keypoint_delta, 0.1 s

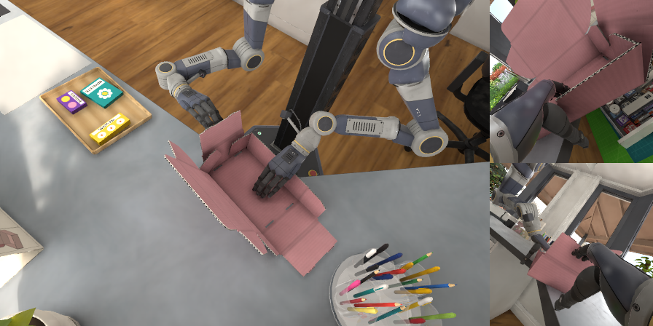R -13 727 556, 52 57 -64, 35 -82 -45, 96, tips 15 -12 123, 21 106 124, 4 107 125, -13 107 121, -28 104 102. L 166 804 420, -19 96 -19, 69 27 67, 96, tips 15 13 123, 21 -106 124, 4 -107 125, -12 -106 121, -28 -103 103. Base. Camera 1554, 10 86 51, 99 -11 0

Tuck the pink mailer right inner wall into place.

R492500504494504506499509502t500500501i500499500m500500500r500500500 L499509497503496505512511513t500500500i500500500m501516502r500500500l500499500 B500500500
